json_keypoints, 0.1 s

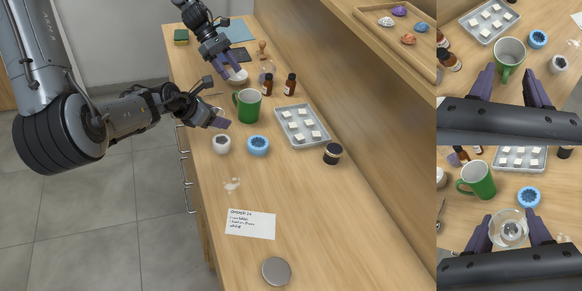R 352 -92 897, 63 41 -65, 55 -84 0, 53. L 390 122 906, 56 -50 -66, -67 -75 0, 48. Base. Camera 356 -795 1522, -1 69 -72, 100 1 -1
{"right": {"points": [276.0, -141.3, 975.4, 332.2, -61.3, 896.9, 371.9, -122.1, 897.0]}, "left": {"points": [322.7, 181.6, 985.4, 367.6, 96.5, 906.1, 412.6, 146.9, 906.3]}, "base": [0.0, 0.0, 0.000]}

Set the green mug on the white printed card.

{"right": {"points": [276.2, -141.4, 975.7, 337.3, -69.1, 897.1, 367.1, -114.8, 897.2]}, "left": {"points": [323.7, 180.6, 975.4, 368.6, 95.5, 896.1, 413.6, 145.9, 896.3]}}
